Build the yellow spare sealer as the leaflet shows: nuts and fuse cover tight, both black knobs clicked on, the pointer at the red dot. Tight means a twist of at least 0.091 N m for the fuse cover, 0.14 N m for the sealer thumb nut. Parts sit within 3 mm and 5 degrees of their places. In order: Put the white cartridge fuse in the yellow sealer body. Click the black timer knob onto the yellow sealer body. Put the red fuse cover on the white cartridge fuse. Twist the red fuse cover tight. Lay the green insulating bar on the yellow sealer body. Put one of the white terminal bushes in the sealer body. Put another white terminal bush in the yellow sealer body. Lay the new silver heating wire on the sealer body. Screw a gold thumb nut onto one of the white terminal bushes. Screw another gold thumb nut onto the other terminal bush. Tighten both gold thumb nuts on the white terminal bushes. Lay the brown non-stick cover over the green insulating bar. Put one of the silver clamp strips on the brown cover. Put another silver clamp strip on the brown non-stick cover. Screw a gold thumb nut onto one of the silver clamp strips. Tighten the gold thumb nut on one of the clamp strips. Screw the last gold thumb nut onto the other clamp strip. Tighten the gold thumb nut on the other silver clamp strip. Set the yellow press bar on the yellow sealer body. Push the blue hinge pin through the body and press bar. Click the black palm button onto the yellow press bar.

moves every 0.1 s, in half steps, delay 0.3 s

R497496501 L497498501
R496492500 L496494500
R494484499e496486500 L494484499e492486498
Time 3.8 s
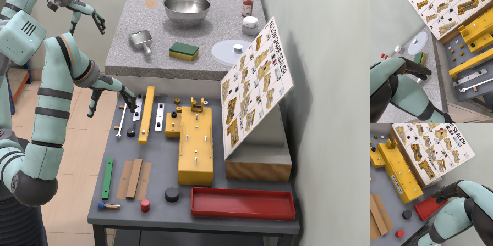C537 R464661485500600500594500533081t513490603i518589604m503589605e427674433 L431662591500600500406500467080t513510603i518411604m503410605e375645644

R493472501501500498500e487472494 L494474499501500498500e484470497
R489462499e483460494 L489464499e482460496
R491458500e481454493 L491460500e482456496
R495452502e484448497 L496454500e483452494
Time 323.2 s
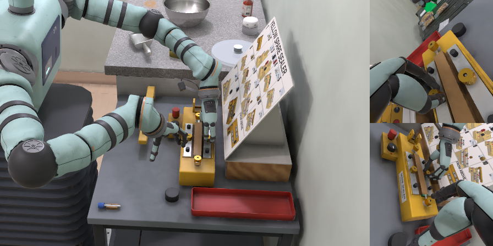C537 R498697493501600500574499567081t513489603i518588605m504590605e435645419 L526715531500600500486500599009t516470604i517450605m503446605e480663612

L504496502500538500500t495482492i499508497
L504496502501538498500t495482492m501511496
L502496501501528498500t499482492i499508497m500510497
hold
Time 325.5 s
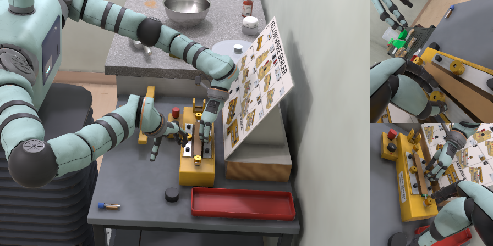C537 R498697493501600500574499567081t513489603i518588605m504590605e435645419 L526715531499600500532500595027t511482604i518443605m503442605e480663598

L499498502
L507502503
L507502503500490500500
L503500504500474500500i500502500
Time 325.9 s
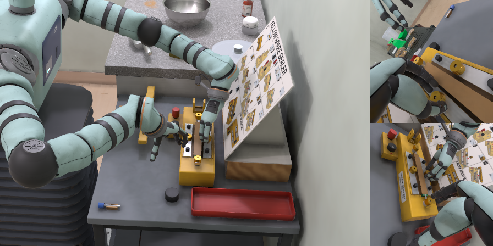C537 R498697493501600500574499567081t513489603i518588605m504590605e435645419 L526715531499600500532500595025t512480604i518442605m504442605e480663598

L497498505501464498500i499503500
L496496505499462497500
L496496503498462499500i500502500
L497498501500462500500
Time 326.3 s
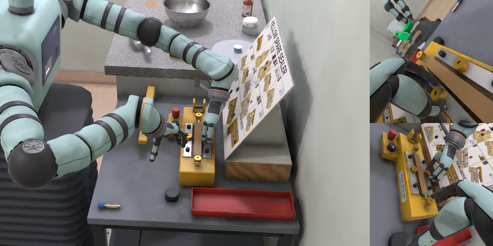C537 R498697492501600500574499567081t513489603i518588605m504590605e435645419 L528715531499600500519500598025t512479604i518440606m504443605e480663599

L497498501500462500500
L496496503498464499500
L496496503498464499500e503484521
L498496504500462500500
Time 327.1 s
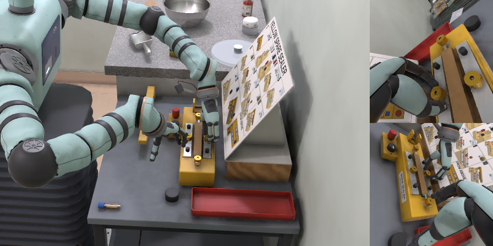C537 R498697493501600500574499567081t513489603i518588605m504590605e435645419 L528715532500600500462500593024t512479604i518442606m504443605e481661614

L499496502500472500500
hold
hold
Li500502500
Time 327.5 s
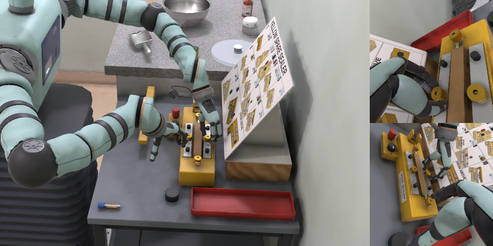C537 R498697493501600500574499567081t513489603i518588605m504590605e435645419 L528715531500600500438500579024t512479604i518442606m504443605e481658615

L495498502t500495500i500506500m500505500
L493498501i500506500
L493498501i500507500
Lt500496500i500501499m500505500
L496496503500510500500t500499500i499504499m500501500
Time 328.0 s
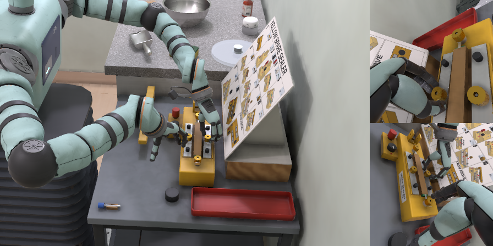C537 R498697493501600500574499567081t513489603i518588605m504590605e435645419 L528715531500600500436500577022t512478604i518444606m504444605e481658615

L496496503500526500500t501490497i499510497m500503498
L496498503500534500500t502482493i499516495m500506497
L498498504500536500500t502479492i499517494m500508497
L498496504498538499500t501479491i499518493m500508497
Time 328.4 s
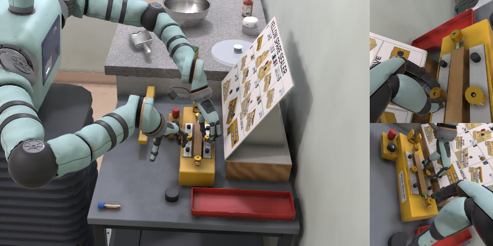C537 R498697493501600500574499567081t513489603i518588605m504590605e435645419 L527715531500600501439500579015t512475605i518446606m504447606e481658615

L498496504498538499500t499482493i499516494m500506498
L496496503500538500500t497486495i499513495m501504498
L496496503500538500500t496484494i498515494m501504498
L496496503500538500500t496482493i499517494m501505498
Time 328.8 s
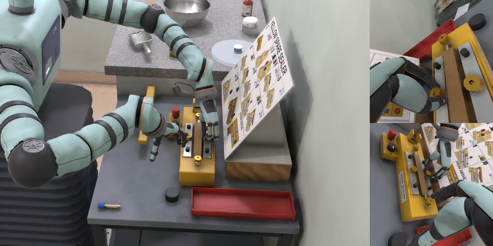C537 R498697493501600500574499567081t513489603i518588605m504590605e435645419 L527715531500600500462500593012t516472604i518448606m503449605e481660615

L498496504500538500500t496480492i499517493m501506497
L501498503500538500500t495480492m501507497
L499498502501540498500t494481492
L498496504501532498500t492481492i498514494
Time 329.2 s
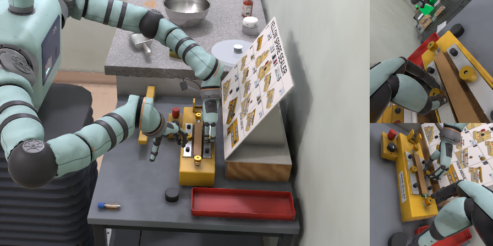C537 R498697493501600500574499567081t513489603i518588605m504590605e435645419 L527715531500600500490500599011t517472604i518449606m503448605e481663610

L500496504500520500500
L503496504500514500500t497481492i499514494
L503496504501514498500
L503496504501512498500
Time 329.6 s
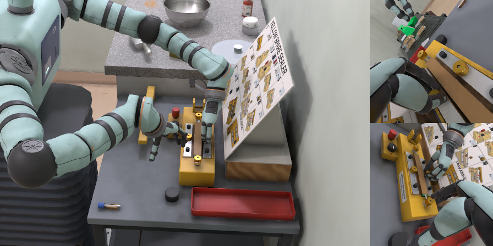C537 R497697493501600500574499567081t513489603i518588605m504590605e435645419 L527716531500600500517500599008t519470603i518451605m504448605e480663603

L503496504503512499500
L502496505503510499500
hold
Lt494487494i499515494m500507497
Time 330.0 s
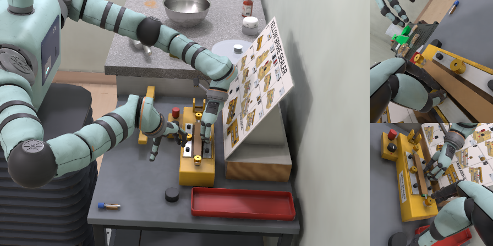C537 R498697493501600500574499567081t513489603i518588605m504590605e435645419 L527716531500600499528501596004t521467602i517451605m504449604e480663599

hold
hold
L498498504500500500500
hold
L500496504
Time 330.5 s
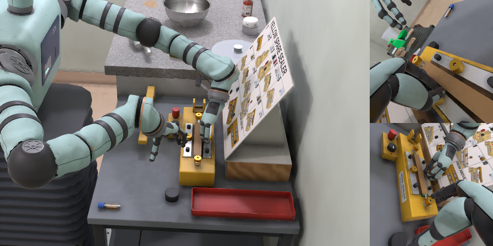C537 R498697493501600500574499567081t513489603i518588605m504590605e435645419 L526716531500600500532500595000t522464601i516452605m504450604e480662597

Lt494488495i501515494m500506498
hold
L504496506t496491496i499512495m500505498
L503496508503498499500t494500500i497503498m500500499
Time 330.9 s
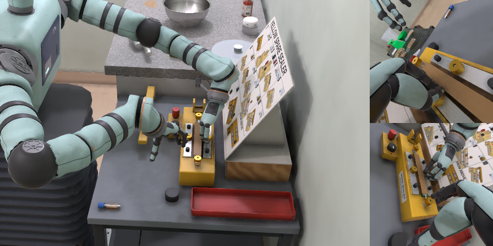C537 R498697493501600500574499567081t513489603i518588605m504590605e435645419 L526716531499600499533501594000t522462601i516453604m504451604e480663597

L505496509t492512503i498492501m500493501
Lt492518504i500488501m500491501
Lt490521504i500488500m500492501
L505498504500498500500t489519503i499491500
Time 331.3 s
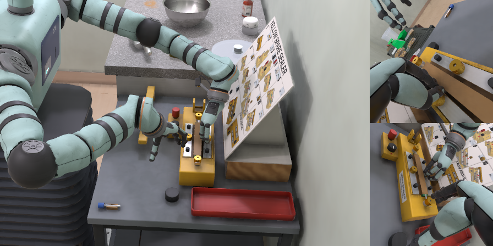C537 R497697493501600500574499567081t513489603i518588605m504590605e435645419 L526716531500600500532500595000t523461601i518454605m503450604e480663597

Lt491509500i499497500m500499500
Lt498501500
L494494504501492498500t500497500i500501500
L494496504500478500500t502496500
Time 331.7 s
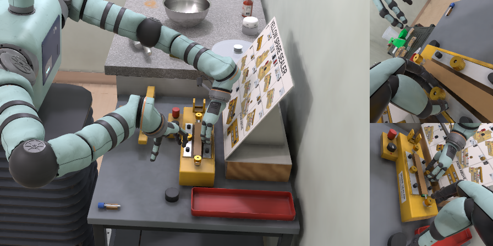C537 R498698493501600500574499567081t513489603i518588605m504590605e435645419 L528716531500600500532500595027t513482605i518441605m503442605e480662596

L496496503500466500500
L498496504500462500500
L496498503498462499500
L497496501498462499500
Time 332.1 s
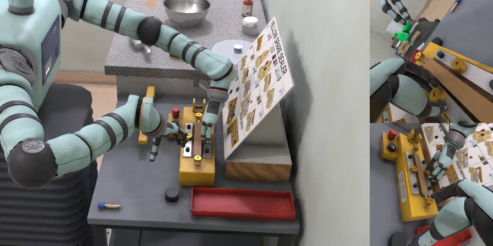C537 R498697493501600500574499567081t513489603i518588605m504590605e435645419 L527715531500600500521500598025t512480605i518442605m503442605e480663600

L496496503500462500500
L496496503500462500500
L497496501498462499500
L496498503498462499500e504482515
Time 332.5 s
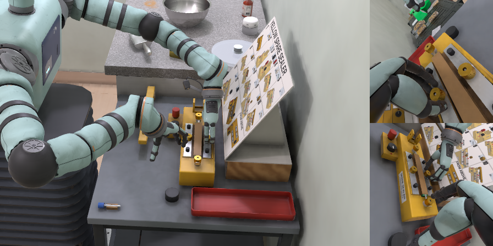C537 R498697493501600500574499567081t513489603i518588605m504590605e435645419 L527715531500600500491500600024t513479605i518442605m503442605e480663609

L498498504500462500500
L499496502500462500500
L497496501500462500500
L497496501500462500500
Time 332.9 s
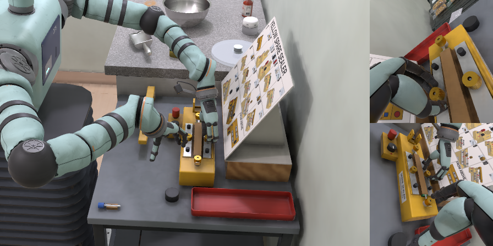C537 R498697493501600500574499567081t513489603i518588605m504590605e435645419 L527715532501600500463500593024t513479604i518442605m503442605e481660614

L496496503500470500500
L496496503498484499500
hold
hold
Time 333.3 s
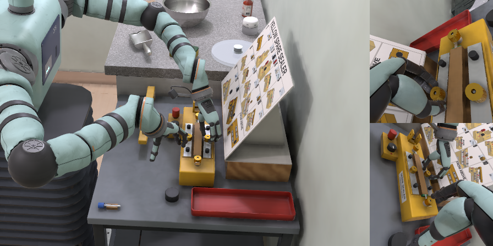C537 R498697493501600500574499567081t513489603i518588605m504590605e435645419 L527715531500600501438500579024t512479604i518442605m503442605e481657615

L497498501t502499500i500501500m500502500
Lt501496500i500504500m500505500
L497498501
Lt501497500i500504500m500505500
Lt500497500m500505500
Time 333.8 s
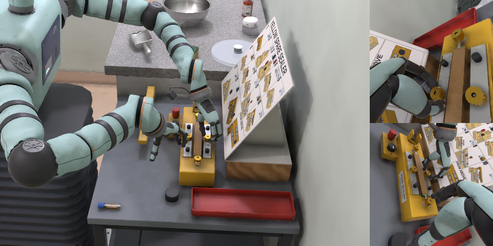C537 R498697493501600500574499567081t513489603i518588605m504590605e435645419 L527715532501600500435500576022t512477604i518442605m503443605e481657615

Lt501497499m500501499
Lt501487496i500508497m501503498
Lt502479492i499514495m501506497
Lt502477490i499515494m501508496
Lt501483494i499511496m500507497
L499496502500502500500t501485495i499510497m500506498
L499496502500514500500
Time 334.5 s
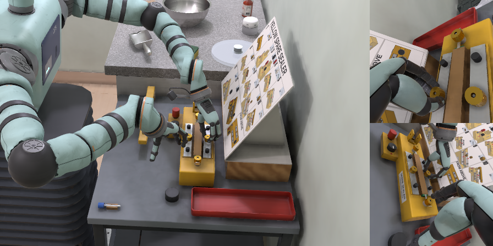C537 R498697493501600500574499567081t513489603i518588605m504590605e435645419 L527716531501600500435500576012t513472604i518447605m503448605e481657615

L499496502500530500500
L499496502500538500500m501505498
L497498501500538500500
L497498501500538500500t498483494i500512496
L497496501500538500500t497485494i500511496
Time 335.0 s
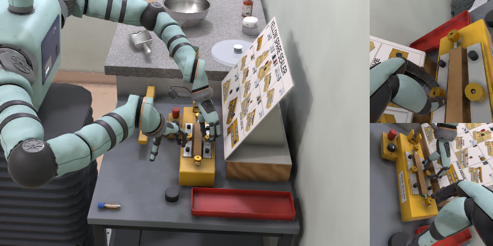C537 R498697493501600500574499567081t513489603i518588605m504590605e435645419 L527716531500600500444500583012t514473604i517446605m503449605e481657615

L497498501500538500500t496485494
L497498501500538500500t495483494i500512496m500505498
L499496502500538500500t495480492i500513495m500506497
L499496502500538500500t494478490i500515494
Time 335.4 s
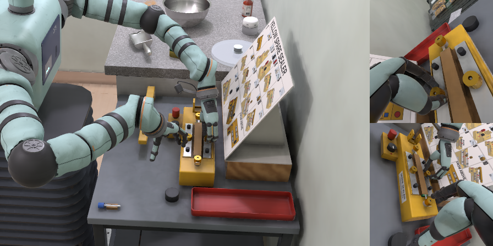C537 R498697493501600500574499567081t513489603i518588605m504590605e435645419 L527716531500600500470500596012t517472604i517447605m503449605e481660613

L499496502498528499500m501506497
L499496502500518500500t493479491i499514495
L497496501501514498500m502507497
L497496501501514498500
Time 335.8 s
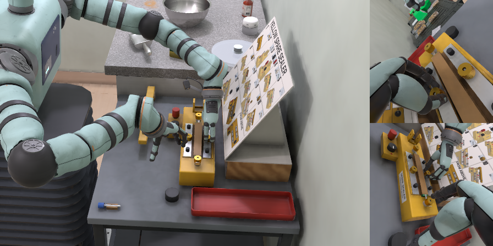C537 R498697493501600500574499567081t513489603i518588605m504590605e435645419 L527716531500600500498500600010t518472604i518448604m502449604e481663608

L497496501500514500500
L496496500500512500500t493479491
L496496500500512500500
L496496500500514500500
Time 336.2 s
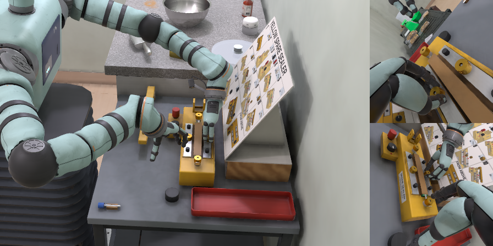C537 R498697493501600500574499567081t513489603i518588605m504590605e435645419 L528716532501600500511500599010t517471604i519447605m503449604e481663605

L496496500502514501500t492479490m501506497
L496496500502514501500
L495498502501514498500
L495496502501512498500t491479490
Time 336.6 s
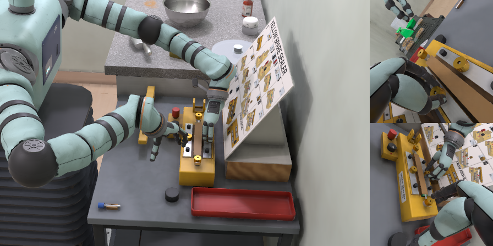C537 R498697493501600500574499567081t513489603i518588605m504590605e435645419 L528716532500600499520501598010t517472604i519447605m503450604e480663601

L495496502500508500500
L496496503500498500500
hold
Lt491479491
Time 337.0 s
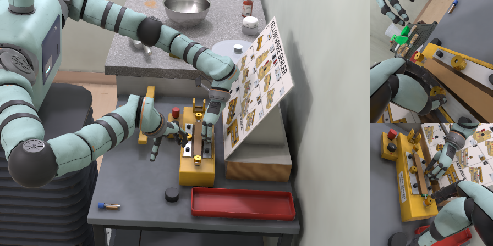C537 R498697493501600500574499567081t513489603i518588605m504590605e435645419 L528716532500600500529500596010t517472603i519447605m503450604e480662598

L496496503500500500500
hold
Lt496487496i499509497m501504499
Lt499498500i500502500m500501500
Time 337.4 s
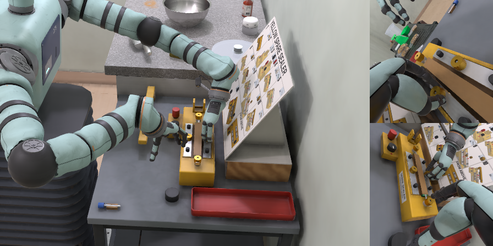C537 R498697493501600500574499567081t513489603i518588605m504590605e435645419 L528716532500600499528501596011t515472603i519447605m503450604e480662598

Lt500501500i500499500m500499500
Li500499500m500498500
Lt500502500i500498500m500497500
Li500498500m500497500
Lt500503500i500497500m500496500
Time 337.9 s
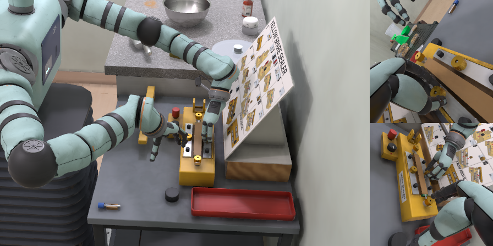C537 R498697493501600500574499567081t513489603i518588605m504590605e435645419 L528716532500600499527501596014t516474604i519445605m503449605e480662598

Lt500502499i500498499
Li500501500
Lt498502500i499501500m500498500
L497494501
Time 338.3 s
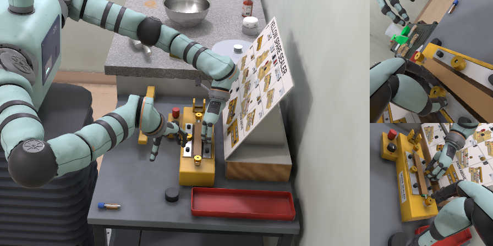C537 R498697493501600500574499567081t513489603i518588605m504590605e435645419 L528716532500600499528501596019t516476604i519442605m503445605e480662598

L497484501t498502501i499500500
L496476503m501499500
L496476503
L496482503t499500500
L496490503
